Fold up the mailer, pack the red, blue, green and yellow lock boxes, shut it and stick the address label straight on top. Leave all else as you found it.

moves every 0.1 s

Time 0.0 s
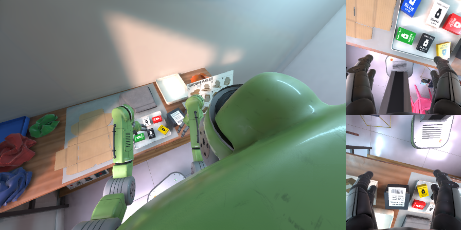C557 R525675340500600500422500437126t518426647i518574647m482574647r482426647e530631265 L442675325500600500578500563126t518574647i518426647m482426647r482574647e450634250 E461557

R500499499 L500499499
hold
Re500506501
hold
L500500498
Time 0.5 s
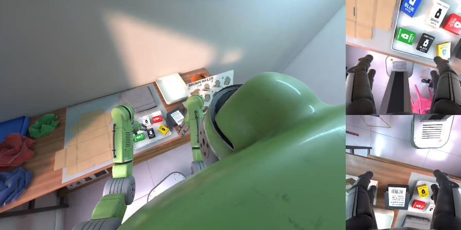C557 R525674340500600500422500437126t518426647i518574647m482574647r482426647e530631266 L442674325500600500578500563126t518574647i518426647m482426647r482574647e450633251 E461557

hold
Re500504501 Le500499500
hold
hold
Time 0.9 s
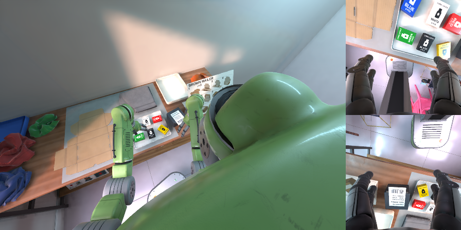C557 R525674340500600500422500437126t518426647i518574647m482574647r482426647e530632266 L442674324500600500578500563126t518574647i518426647m482426647r482574647e450633251 E461557

hold
B501502499
B505508497
B510516494
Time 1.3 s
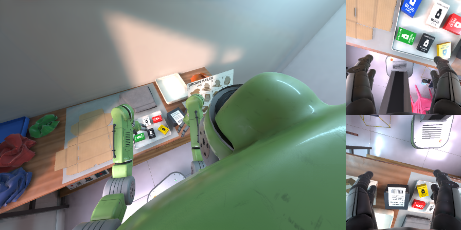C557 R524674340499600500422499437126t518426647i518574647m482574647r482426647e529632266 L441674324499600500578500563126t518574647i518426647m482426647r482574647e449633250 E461557

R497499498 B515524490
B519532487
B524539484
B528545482
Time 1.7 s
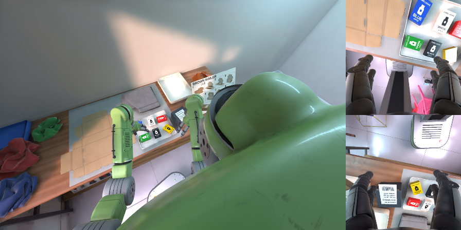C557 R525674340500600500422500437126t518426647i518574647m482574647r482426647e532632266 L442674324500600500578500563126t518574647i518426647m482426647r482574647e451633250 E461557

B532550480
B534554478
B536557477
B537559476
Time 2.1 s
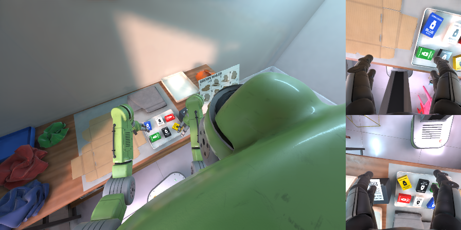C557 R525674340500600500422500437126t518426647i518574647m482574647r482426647e533632267 L442674324500600500578500563126t518574647i518426647m482426647r482574647e453633251 E461557

B539560475
B539560475
B538560476
B536558477
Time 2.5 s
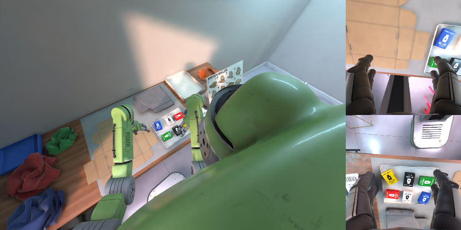C557 R526674340500600500422500437126t518426647i518574647m482574647r482426647e534632267 L443674325500600500578500563126t518574647i518426647m482426647r482574647e453633251 E461557

B534554478
B531549480
B527544482
B523538484
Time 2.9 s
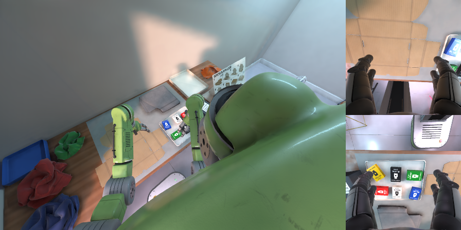C557 R526674340500600500422500437126t518426647i518574647m482574647r482426647e534632267 L443674324500600500578500563126t518574647i518426647m482426647r482574647e453633251 E461557

B520532487
B515524490
B510516494
B505508497
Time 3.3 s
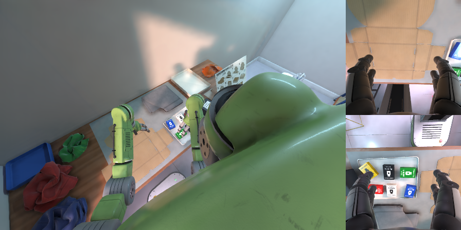C557 R526674340500600500422500437126t518426647i518574647m482574647r482426647e532632266 L443674324500600500578500563126t518574647i518426647m482426647r482574647e451633251 E461557

hold
hold
hold
hold
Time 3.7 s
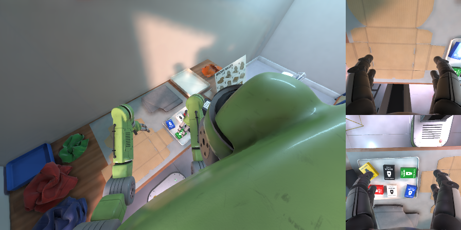C557 R525674340500600500422500437126t518426647i518574647m482574647r482426647e530632266 L442674324500600500578500563126t518574647i518426647m482426647r482574647e449633250 E461557

hold
hold
hold
hold
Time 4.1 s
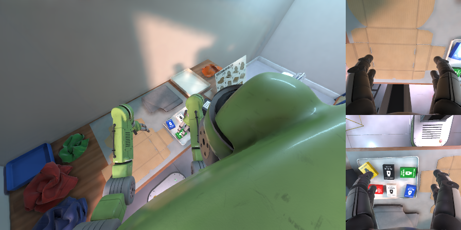C557 R526674340500600500422500437126t518426647i518574647m482574647r482426647e531632266 L443674325500600500578500563126t518574647i518426647m482426647r482574647e450633251 E461557

hold
E504501
E524504
E555509
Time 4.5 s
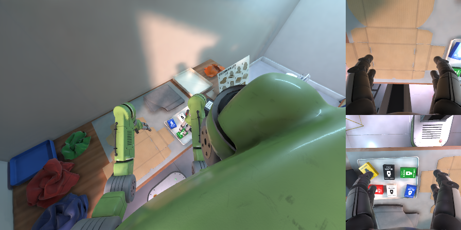C558 R530674339500600500419500441126t518426647i518574647m482574647r482426647e532632265 L447674327500600500581500559126t518574647i518426647m482426647r482574647e450633253 E464558

E589515
E612519
E617520
E602518
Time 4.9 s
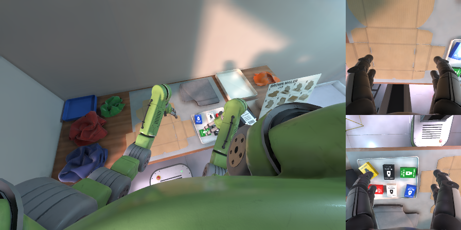C562 R572672316500600500402500481126t518426647i518574647m482574647r482426647e542631249 L492673342500600500598500518126t518574647i518426647m482426647r482574647e463632274 E489562

E571512
hold
hold
hold
